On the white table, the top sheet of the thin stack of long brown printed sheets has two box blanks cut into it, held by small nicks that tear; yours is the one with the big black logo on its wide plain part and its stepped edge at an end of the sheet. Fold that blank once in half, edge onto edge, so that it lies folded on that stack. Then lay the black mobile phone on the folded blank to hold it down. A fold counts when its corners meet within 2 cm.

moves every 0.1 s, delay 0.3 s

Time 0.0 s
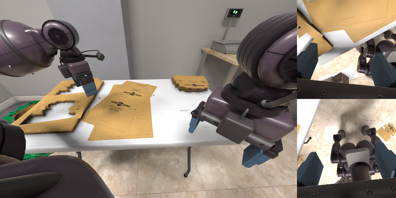C537 R541554283500600499574499432094e617519244 L441554338500600500574500432094e364532305

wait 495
R498501503501500501460 L501501503
R487507518504502503460 L503508521500497500500e503482506
R476514535507504506460 L507515540500494500500e508476515
R470518544509504508460 L508519550500493500500e514482523
R470519545510504509460 L509519551500493500500
R470517544511505509460 L508517550501493500500
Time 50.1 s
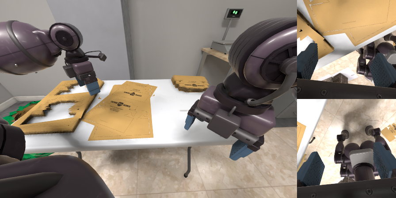C537 R538556288498600504572504431081e616521246 L442557345500600500576500435094e365529306

R469516544511505508460 L508518550501493500500
R469517544510504508469 L509519551501492500500
R470518544510504509500 L509518551501492500500
R470517544511505509500 L509518550501493500500
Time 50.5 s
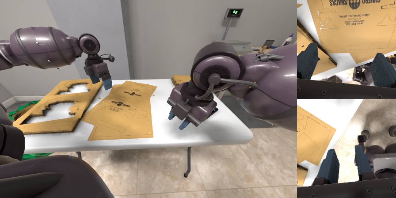C537 R527563305487598516567520428031e607529256 L445563363500600499581500442094e372523316

R470516544511505509500 L508518550501493499500
R469516545511505509500 L508518551501493499500
R470517544511505508500 L509518551501493500500
R470517544510504508500 L509518551501493500500
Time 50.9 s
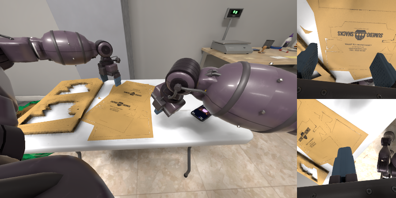C537 R514570324478592531558538428000e597538264 L449571385499600499587500451094e383518328

R470516544510504509500 L508516547501493500500
R470516544511505509500 L505510530501495500500
R473514541510505508500 L502503511
R482509525507503505500e476516504
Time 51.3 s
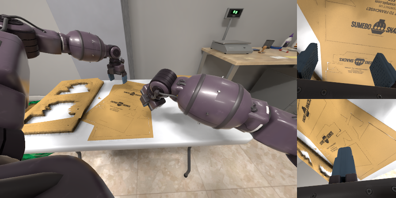C537 R500578345469582547547557432000e584546270 L453580409500600500592500462094e400511340

hold
hold
R500500500 L500500500
hold
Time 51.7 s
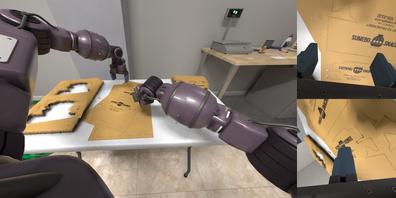C537 R491583359465573558538568437000e571554274 L454582414500600500593500464094e409508344

R500500500
hold
hold
hold
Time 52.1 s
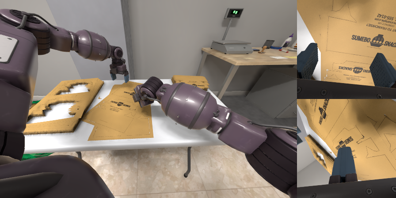C537 R491583359465573559538568437000e571555273 L454582414500600500593500464094e409508344

hold
hold
hold
hold
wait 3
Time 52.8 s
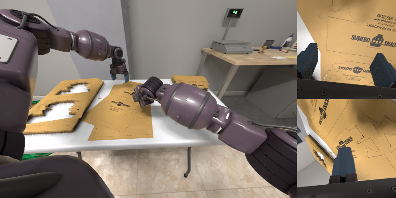C537 R491583359465573559537568437000e571555273 L454582414500600500593500464094e409508344

hold
hold
hold
hold
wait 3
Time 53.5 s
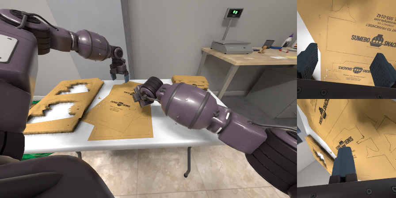C537 R491583359465573559537568437000e571555273 L454582414500600500593500464094e409508344

hold
hold
hold
hold
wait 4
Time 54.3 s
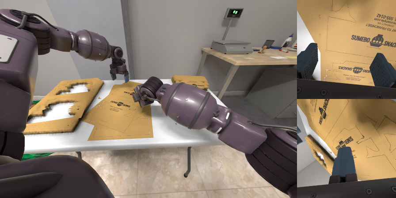C537 R491583359465573559537568437000e571555273 L454582414500600500593500464094e409508344

hold
hold
hold
hold
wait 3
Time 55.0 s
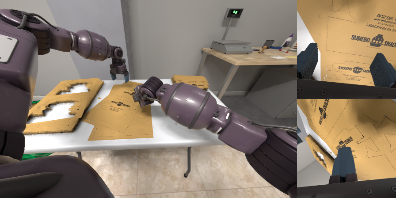C537 R491583359465573559537568437000e571555273 L454582414500600500593500464094e409508344

hold
hold
hold
hold
hold
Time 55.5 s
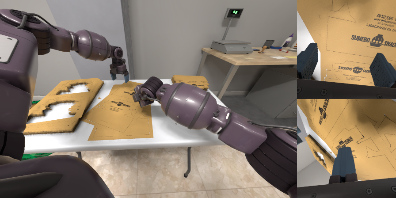C537 R491583359465573559537568437000e571555273 L454582414500600500593500464094e409508344

hold
hold
hold
hold
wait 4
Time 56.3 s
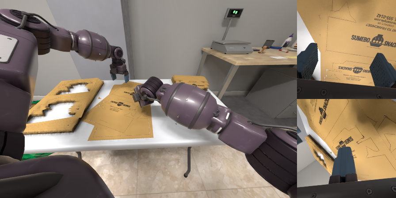C537 R491583359465573559537568437000e571555273 L454582414500600500593500464094e409508344

hold
hold
hold
hold
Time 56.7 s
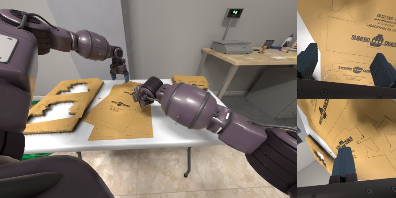C537 R491583359465573559537568437000e571555273 L454582414500600500593500464094e409508344

hold
hold
hold
hold
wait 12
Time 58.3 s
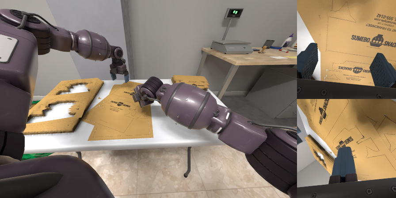C537 R491583359465573559537568437000e571555273 L454582414500600500593500464094e409508344

hold
hold
hold
hold
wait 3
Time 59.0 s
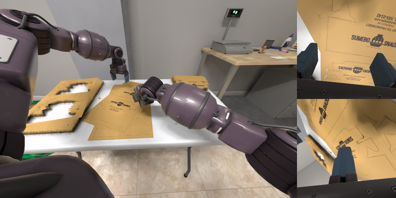C537 R491583359465573559537568437000e571555273 L454582414500600500593500464094e409508344

hold
hold
hold
hold
hold
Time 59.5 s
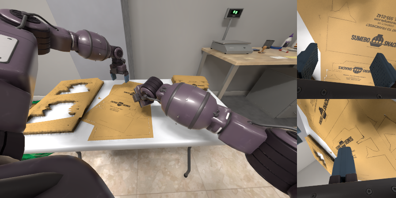C537 R491583359465573559537568437000e571555273 L454582414500600500593500464094e409508344

hold
hold
hold
hold
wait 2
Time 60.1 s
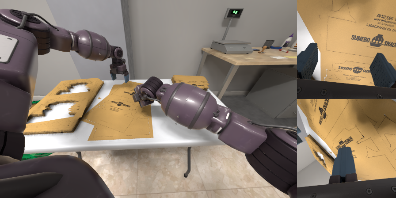C537 R491583359465573559537568437000e571555273 L454582414500600500593500464094e409508344

hold
hold
hold
hold
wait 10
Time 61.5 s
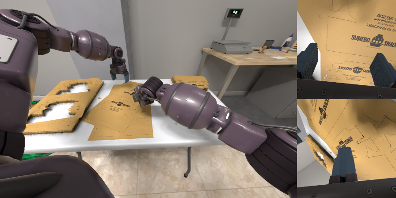C537 R491583359465573559537568437000e571555273 L454582414500600500593500464094e409508344

hold
hold
hold
hold
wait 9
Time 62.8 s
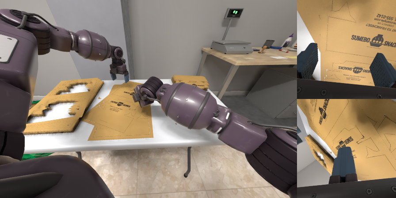C537 R491583359465573559537568437000e571555273 L454582414500600500593500464094e409508344

hold
hold
hold
hold
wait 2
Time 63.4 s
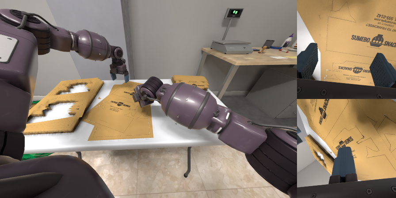C537 R491583359465573559537568437000e571555273 L454582414500600500593500464094e409508344

hold
hold
hold
hold
hold
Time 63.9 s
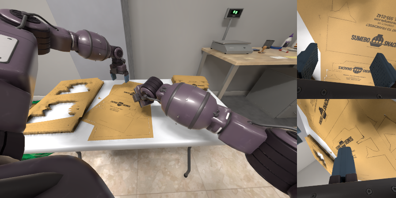C537 R491583359465573559537568437000e571555273 L454582414500600500593500464094e409508344

hold
hold
hold
hold
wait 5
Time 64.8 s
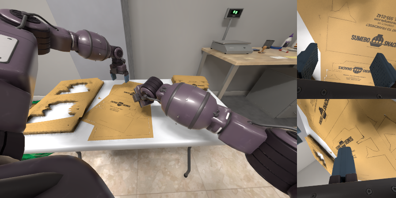C537 R491583359465573559537568437000e571555273 L454582414500600500593500464094e409508344

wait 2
R500513507e491516498 L505510510502500499500
R501525513500501500500e484526496 L511520519504500499500
R501533516e481527496 L514525524504500499500
R502529515e482523496 L513523523505500498500
R500523511e484518496 L512521522505500498500
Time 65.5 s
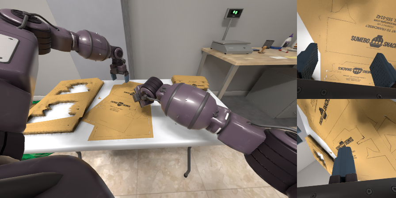C537 R491585360465573559538568438000e570557273 L455583416501600502593500464094e412508345

R500519507500501500500e487514496 L513521521505500498500
R501514504e492510497 L512521518505500498500
R500510501 L507518514504500499500
R500508500 L505514509
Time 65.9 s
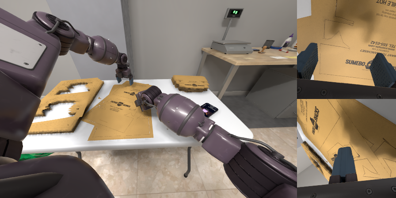C537 R491598366465573558537568437000e562567271 L461593425503600508593500464094e426510350

R500508500 L503513505
R500508500 L501511502
R499507500 L500510500
L500511500501500500497
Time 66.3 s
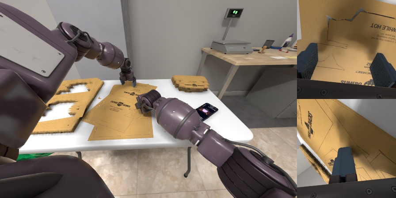C537 R491603367465573559537568437000e559570270 L465601431505599513593500464094e435516353

L500514500
L500515500
R500506501 L500515500499500501490
L501515500499500501490
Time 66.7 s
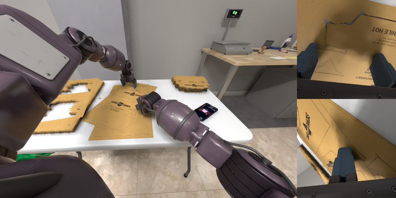C537 R492605368466573559537569437000e559571271 L465604433506599513593500464094e437519354

L502515500500500501490
L503515499
L503515499501500500490
L504515499
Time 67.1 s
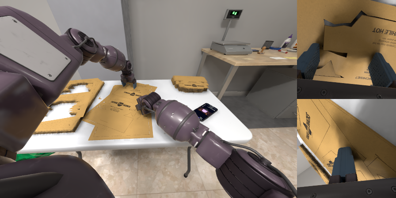C537 R492605368465572560537569438000e559571271 L465604433505599513593500464088e438520355

L504515499500500500490
L505515499500500500490
L505515499501501500490
L506515498501501500490
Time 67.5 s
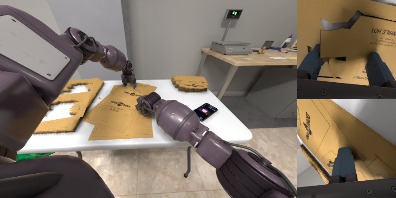C537 R492604368465572560537569438000e559571271 L466604432505599513594500465076e438519355

L505515499500500500490
L504515499
hold
hold
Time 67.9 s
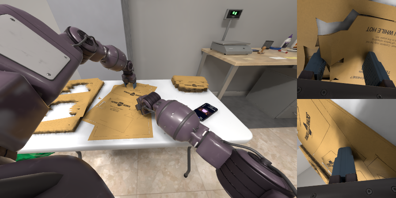C537 R492604368466572560537569438000e559571271 L468604431505599513593500464063e438519354

hold
L502515500501500500508
hold
L502514500500500500510
L502508500500500500503
L502499499
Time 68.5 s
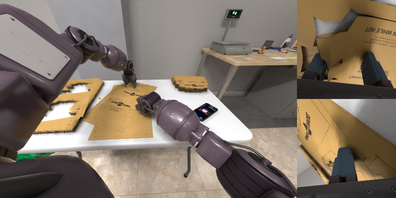C537 R492604368466572560537569438000e559571271 L468604431505599513594500465059e438518354

L500491498498500501500
L496485497494500502500
L493484497492500503500
L491487497492500503488
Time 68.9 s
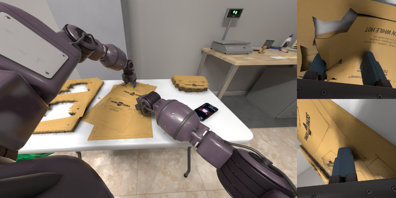C537 R491604367466573559537569437000e559571270 L468602430505599512594500465060e437517353

L483492499494500503500
L473496503
L477500504
hold
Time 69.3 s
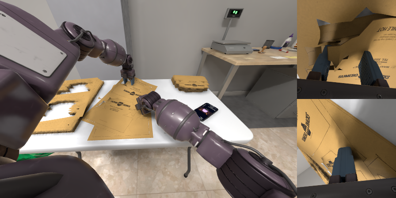C537 R491604367466573559537569437000e559571270 L466596429502600503593500464050e437515353

hold
hold
L499503500
hold
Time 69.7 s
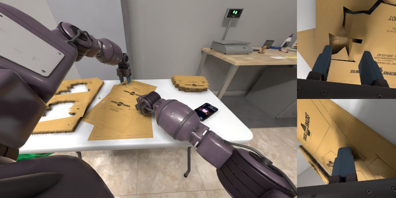C537 R491604367466573559537569437000e559571270 L458594430500600500593500464050e435516353

hold
hold
hold
hold
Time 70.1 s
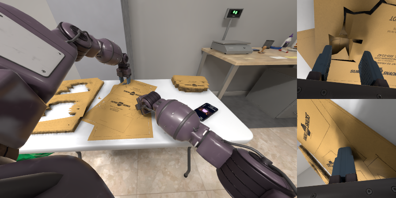C537 R491604367466573559537569437000e559571270 L458595430500600500594500465050e435516353

hold
hold
hold
hold
